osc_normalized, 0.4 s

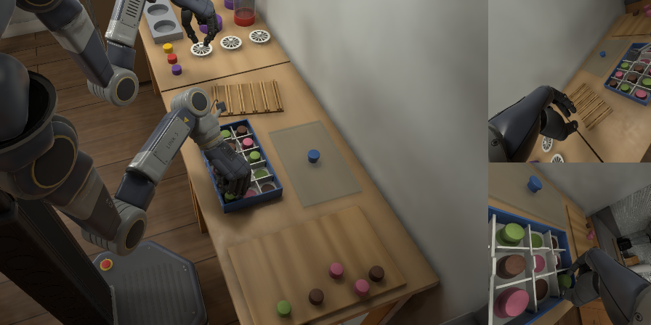R 374 -55 39, -19 -27 -95, 75 -66 3, 13, tips 15 26 124, 15 65 125, 7 44 71, -10 41 63, -21 39 58. L 399 325 211, 0 0 -100, -94 33 0, 13, tips 15 -33 124, 24 -61 126, 6 -61 126, -10 -40 66, -22 -39 59. Base. Camera 249 -578 852, 18 59 -79, 96 -29 0

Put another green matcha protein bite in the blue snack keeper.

[0.000, 0.002, -0.018, 0.000, 0.000, 0.000, 1.00, 0.000, 0.000, 0.000, 0.000, 0.000, 0.000, 0.000, 0.000, 0.000, 0.000, 0.000, 0.000, 0.000, 0.000, 0.000, 0.000, 0.000, 0.000, 0.000, 0.000, 0.000, 0.72, 0.000, 0.000, 0.000, 0.000, 0.000, 0.000, 0.000, 0.000, 0.000, 0.000, 0.000, 0.000, 0.000, 0.000, 0.000, 0.000, 0.000, 0.000]
